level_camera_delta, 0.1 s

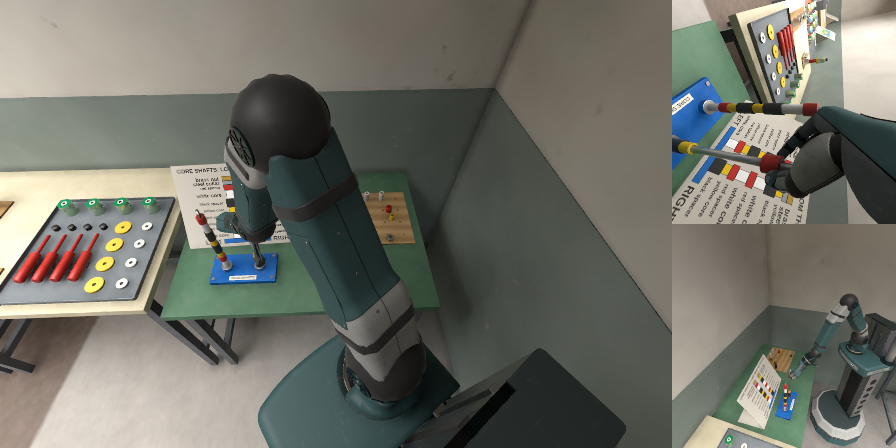R -259 664 525, 9 77 63, -99 0 14, 8, tips 15 31 124, 15 64 125, 7 44 66. Base. Head -36 52. Camera 1645, 0 78 62, 100 0 0

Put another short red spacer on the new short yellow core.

R500552499500500500492t501507498i501494499m500500500 B500500500
